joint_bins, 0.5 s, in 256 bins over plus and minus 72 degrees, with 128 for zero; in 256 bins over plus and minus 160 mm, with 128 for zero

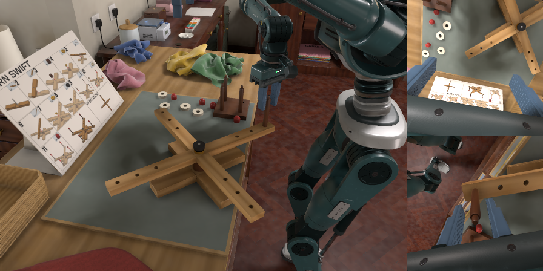R joints 84 -5 -93 105 84 -89 154, 267 107 166, 0 0 -100, 69 72 0, 34. L joints 118 21 -95 72 -67 103 -127, 503 97 416, 0 0 -100, 0 100 0, 110. Torso joints 479. Base. Camera 272 927 645, 17 -79 -59, -98 -21 0

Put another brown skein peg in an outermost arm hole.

135 146 141 142 139 119 137 78 128 128 128 129 128 128 129 162 128 128 128 128
